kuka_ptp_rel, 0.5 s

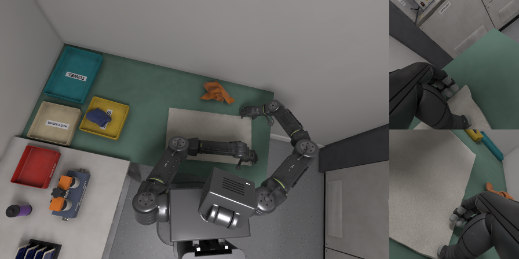R joints 81 57 -107 69 136 -56 -87, 535 -329 29, 0 0 -100, 21 98 0, 39, tips 12 13 104, 17 65 105, 3 65 105, -11 66 102, -23 68 91. L joints 58 -18 -93 79 59 -54 0, 279 -300 32, 0 0 -100, 12 99 0, 40, tips 13 -13 105, 18 -65 105, 3 -66 105, -10 -66 102, -23 -68 92. Torso joints 708. Base. Camera 95 131 1213, 30 -12 -95, -4 -99 11

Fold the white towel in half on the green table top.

R: PTP_REL {A1 -2.12, A2 -0.27, A3 0.42, A4 -0.58, A5 0.34, A6 1.15, A7 -1.41}
R: GRIP(39.7)
L: PTP_REL {A1 -2.32, A2 -0.27, A3 -0.62, A4 -2.78, A5 -0.78, A6 1.57, A7 -2.30}
SET_torso({t1 1.0})
